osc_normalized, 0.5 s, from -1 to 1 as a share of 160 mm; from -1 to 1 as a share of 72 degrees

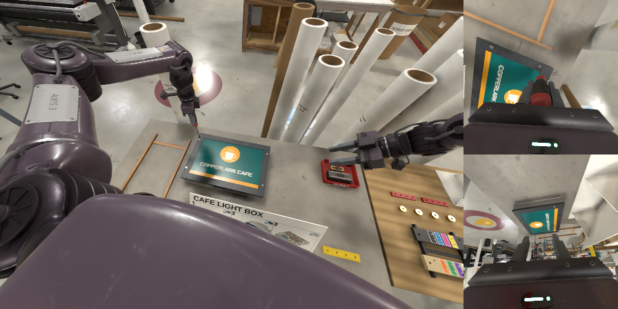R 518 -185 1176, -6 71 -71, -100 -8 1, 47. L 547 406 1095, 0 0 -100, 89 45 0, 29. Base. Head 23 57. Camera 122 28 1628, 49 21 -84, 39 -92 0

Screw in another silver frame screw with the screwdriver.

[0.000, 0.000, 0.000, 0.000, 0.000, 0.000, 0.15, -0.009, 0.004, 0.004, 0.001, 0.001, 0.777, 0.99, 0.000, 0.000, 0.000, 0.000, 0.000]
